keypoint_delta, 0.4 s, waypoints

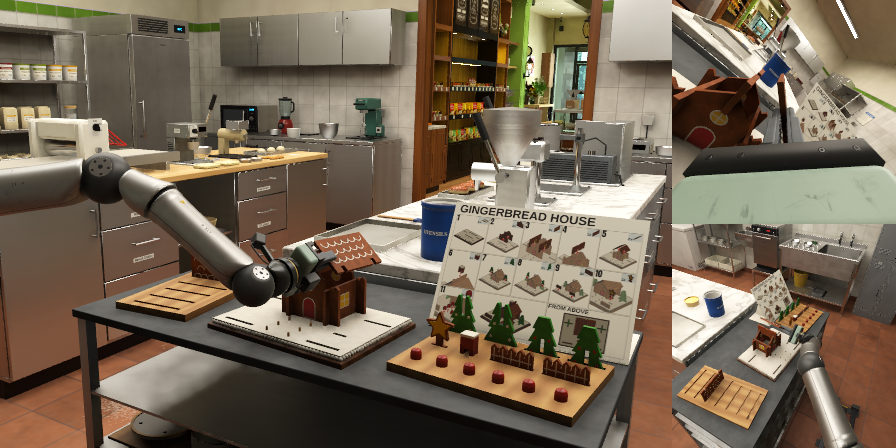R -14 349 1331, 60 -3 80, 49 -77 -40, 7. Base. Camera 525, 0 20 98, 100 -1 0

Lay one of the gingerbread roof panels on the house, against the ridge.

R503524500487486507481498513 B500500500
